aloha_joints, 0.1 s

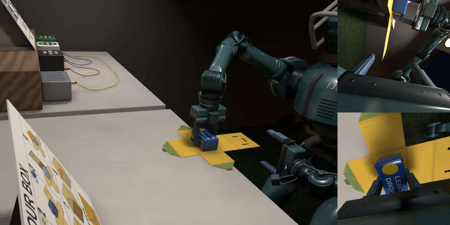R joints 117 7 -127 70 -51 72 137, 537 -48 22, 0 0 -100, -100 0 0, 56. L joints 61 66 -83 114 -5 43 -19, 382 90 39, 0 -100 0, 0 0 100, 101. Torso joints 255. Base. Camera 1059 760 474, -40 -85 -36, -92 39 9
[1.061, 1.156, -1.441, 1.983, -0.081, 0.747, -0.333, 0.92, 2.044, 0.120, -2.222, 1.220, -0.890, 1.257, 2.396, 0.51, 0.255, 0.000, 0.000, 0.000]

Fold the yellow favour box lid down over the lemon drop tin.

[1.040, 1.128, -1.444, 1.971, -0.084, 0.732, -0.355, 0.71, 2.044, 0.120, -2.222, 1.220, -0.890, 1.257, 2.396, 0.51, 0.255, 0.000, 0.000, 0.000]
